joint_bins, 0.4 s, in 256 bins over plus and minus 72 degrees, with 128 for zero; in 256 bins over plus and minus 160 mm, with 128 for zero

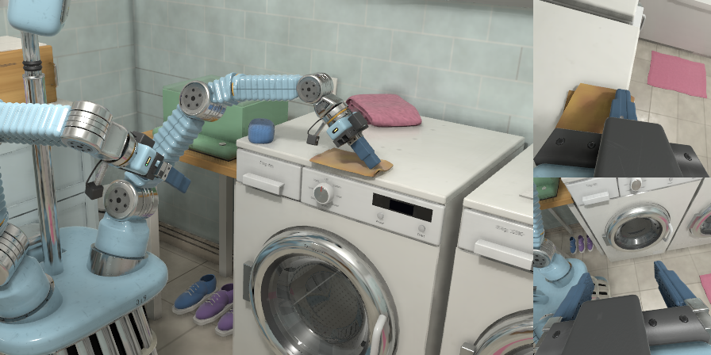R joints -26 12 -14 75 33 86 -78, 470 -61 77, 0 77 -64, 100 0 0, 94. L joints 11 20 5 59 -17 51 -7, 680 409 33, 73 5 -68, 7 -100 0, 0. Torso joints 238. Camera 1328 -876 545, -56 75 -37, 80 61 3

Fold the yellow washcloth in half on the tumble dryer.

128 128 128 128 128 128 128 255 128 127 128 131 128 126 128 0 128
